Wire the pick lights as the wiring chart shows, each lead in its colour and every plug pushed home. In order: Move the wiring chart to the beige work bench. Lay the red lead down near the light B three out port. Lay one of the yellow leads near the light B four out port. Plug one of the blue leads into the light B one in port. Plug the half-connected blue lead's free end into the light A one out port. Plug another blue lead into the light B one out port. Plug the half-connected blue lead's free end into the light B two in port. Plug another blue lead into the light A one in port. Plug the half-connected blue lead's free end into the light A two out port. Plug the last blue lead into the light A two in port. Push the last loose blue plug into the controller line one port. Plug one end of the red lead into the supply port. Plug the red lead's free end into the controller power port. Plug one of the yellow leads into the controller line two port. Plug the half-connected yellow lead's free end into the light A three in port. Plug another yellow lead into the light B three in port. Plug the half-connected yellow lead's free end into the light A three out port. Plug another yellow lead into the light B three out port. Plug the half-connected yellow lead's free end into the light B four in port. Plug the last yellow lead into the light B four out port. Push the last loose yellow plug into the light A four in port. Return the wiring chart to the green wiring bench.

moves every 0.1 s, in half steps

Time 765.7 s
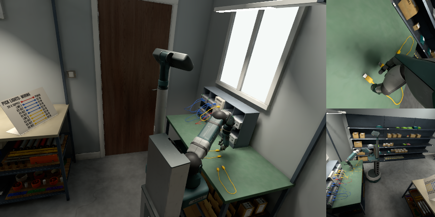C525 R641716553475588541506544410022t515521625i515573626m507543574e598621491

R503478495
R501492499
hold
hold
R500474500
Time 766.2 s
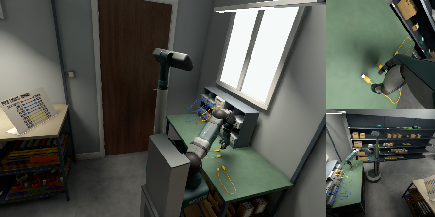C525 R641711552475588541506544410022t515521625i515573626m507543574e598619490

R500448500501498499500
R497440500504490499500
R497448500508480501500
R496464501514466498500
R496480501523452496500
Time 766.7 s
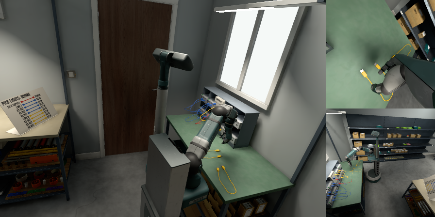C525 R640698552468584543524552418022t515521625i515573626m507543574e595611486

R493492501526438493500
R493500501526430490500
R491504502525428486500
R490502501524428482500
R489500502521428479500
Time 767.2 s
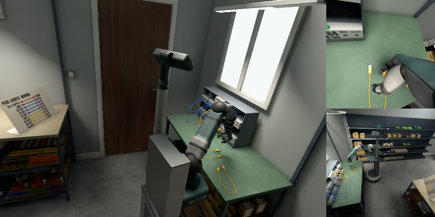C525 R637698552451580534572559464022t515521625i515573626m507543574e591602479

R490502504517428477500
R488502505514428474500
R487502503512428471500
R487502503510430469500
R486502505508432466500
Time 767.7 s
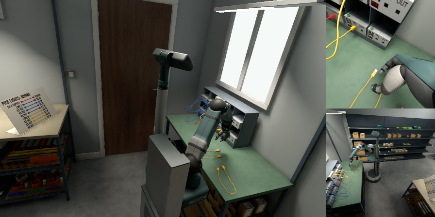C525 R634699552458590512588538527022t515521625i515573626m507543574e586596475

R484502503506432465500
R483502502505432461500
R483502502504434459500
R481504503503436458500
R480504502500436455500
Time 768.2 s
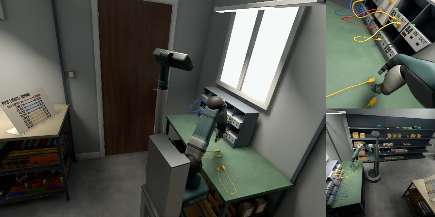C525 R631701553493600498562506578022t515521625i515573626m507543574e581592472

R480504502499438453500
R480506502499440450500
R480506502498442449500
R480506499498444446500
R480508499496448445500
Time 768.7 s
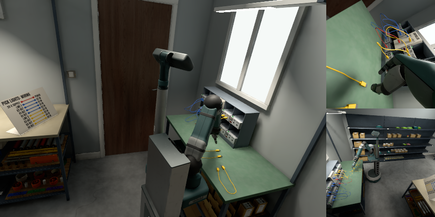C525 R628702553542591505509490599022t515521625i515573626m507543574e577589471

R480510499497450442500
R483512499495452440500
R487518498495460443500
R492526499496468450500
R499538501497478463500
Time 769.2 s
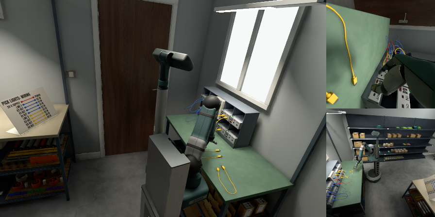C525 R626705553576561525469500595022t515521625i515573626m507543574e577592476

R507550502497488476500
R510554502499496487500
R510550502
R507534502
R504516502
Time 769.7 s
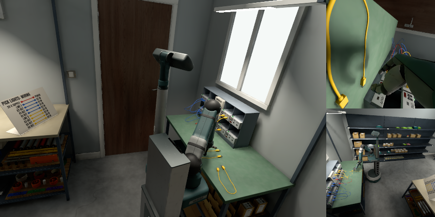C525 R628717554580554527466504594022t515521625i515573626m507543574e582602485

R501506499
hold
hold
hold
R508508503499500499500
R518518505496500496500
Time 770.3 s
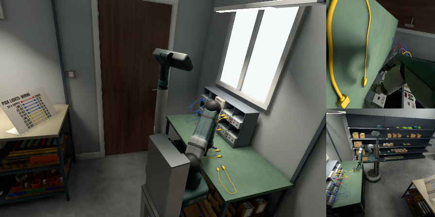C525 R629718554580554526466504594022t515521625i515573626m507543574e583603486

R525526504495500494500
R528528505495500494500
R527526506496500496500
R524524506497500497500
R518520503499502499500
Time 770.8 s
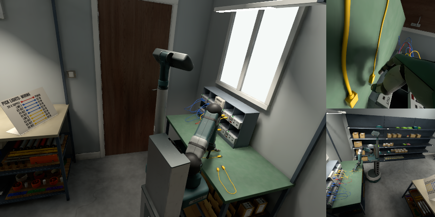C525 R636725556582551524467510594022t515521625i515573626m507543574e588610490

R511518501
R508514503
R507512502
hold
hold
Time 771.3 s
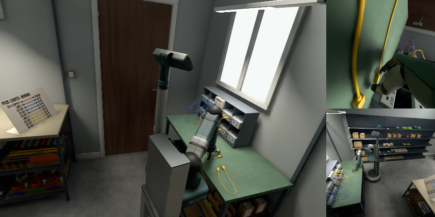C525 R638728556583551523468510594022t515521625i515573626m507543574e590613491

Rt500505500i500493500
hold
Rt500505500i501492500
Rt500505500i501492499
Rt500505500i501492499
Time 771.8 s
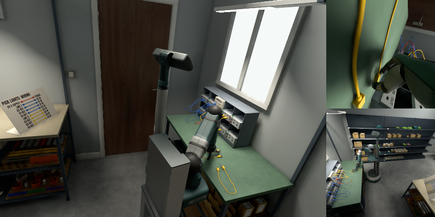C525 R638728556583551523468510594012t515527625i515565626m507543574e590613491

Rt500505500i501492500
Rt500504500
Rt500505500i501494500
Rt500507498i501492497m500500499
Rt501515495i503484494m500500497
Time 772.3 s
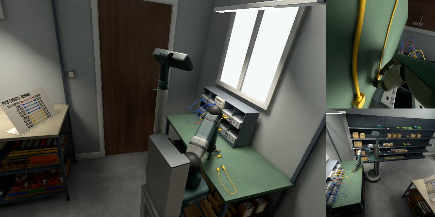C525 R638728556583551523468510594005t515532625i516559626m507543574e590613491

Rt501518493i503482492
Rt501511496i502489496m500500497
Rt501508498i501492497m500500497
Rm500500497
Rm500500497
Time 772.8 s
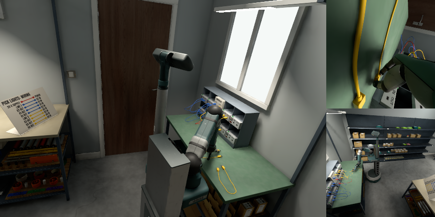C525 R638729556583551523468510594004t515531624i516558625m507544569e590613491

R500498500t502510497m500500497
R500486500
R500472500m500500497
R500458500
R501450501
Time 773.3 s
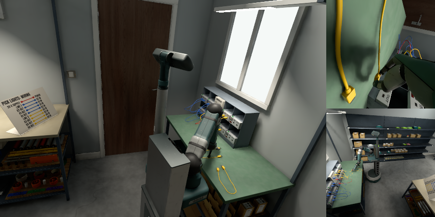C525 R638722556583551523467510594004t515532624i516558625m507544565e588609489

R501446501m500501498
R503446503
R503462503
R503480500
hold
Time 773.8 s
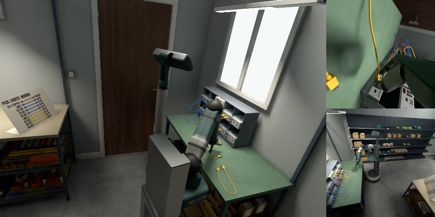C525 R638712557583551523467510594005t515532624i516558625m507545563e584601483

hold
R500500500500500500500
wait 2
R504494531501498501500
R510486566504498502500
R511482589507496502500
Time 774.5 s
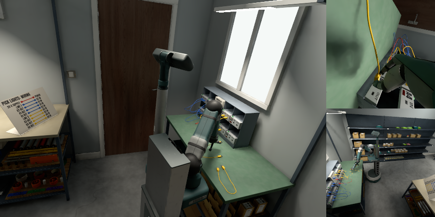C525 R640710564582552525467508594005t515532624i516558625m507545563e584603485

R511480597508496503500t503511497i502489496
R511484597508496503500t503513496i502487495
R511488597t503515495i503486494
R514498586504498502500t502518494i503484494
R517508573504498502500t501519493i503481492
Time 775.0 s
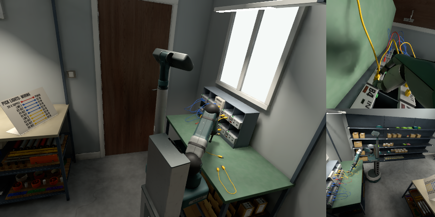C525 R644707589580552529464503593004t516532624i517558625m507545563e585612493

R519516561t501520493i503480492
R518522551
R516520539
R512516529
R507510517t504516495i499484493
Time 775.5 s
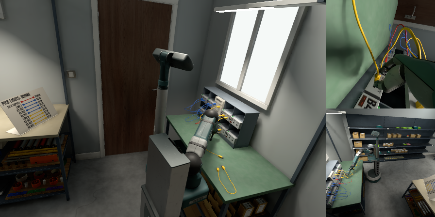C525 R649712602580552530464502593003t512533624i521557625m507545563e588624500

R504504510t504510497i497490496m500500499
R501502504t504508498i497492497
hold
Rt502509498
hold
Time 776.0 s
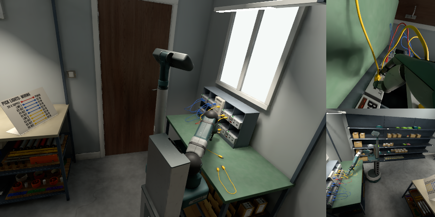C525 R650713604580552530464501593005t514531624i516557625m507545562e589626501

R500500500503500500500
R511500506508504503500t500510497
R521500511515506505500
R523500514515508505500
R519500513514506504500
